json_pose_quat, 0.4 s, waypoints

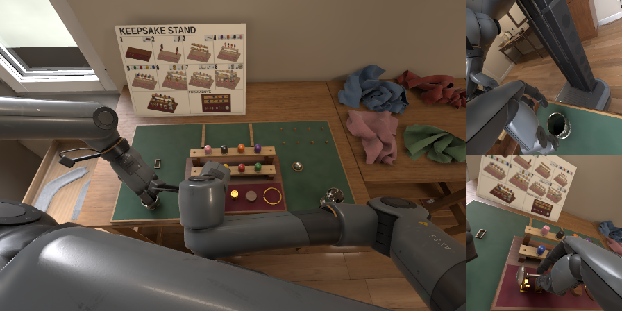R 325 141 101, -5 20 -98, 99 -10 -7, 0, tips 16 37 124, 24 54 126, 6 44 67, -13 41 60. L 283 302 75, 0 0 -100, 43 90 0, 36, tips 17 -10 123, 27 -82 125, 6 -43 75, -13 -40 67. Base. Head 14 58. Camera 117 17 635, 51 13 -85, 24 -97 0
{"right": {"position": [0.325, 0.141, 0.101], "rotation": [0.091, -0.741, -0.664, -0.047], "gripper": 0.000, "thumb": [0.016, 0.037, 0.124], "index": [0.024, 0.054, 0.126], "middle": [0.006, 0.044, 0.067], "ring": [-0.013, 0.041, 0.060]}, "left": {"position": [0.283, 0.302, 0.075], "rotation": [0.002, 0.220, 0.975, -0.001], "gripper": 0.036, "thumb": [0.017, -0.010, 0.123], "index": [0.027, -0.082, 0.125], "middle": [0.006, -0.043, 0.075], "ring": [-0.013, -0.040, 0.067]}, "base": [0.000, 0.000, 0.000], "head": [0.243, 1.012]}

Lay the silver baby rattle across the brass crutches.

{"right": {"position": [0.325, 0.140, 0.088], "rotation": [0.093, -0.741, -0.663, -0.048], "thumb": [0.017, 0.044, 0.122], "index": [0.023, 0.047, 0.123]}, "left": {"position": [0.283, 0.301, 0.076]}, "base": [0.000, 0.000, 0.001], "head": [0.236, 1.010]}
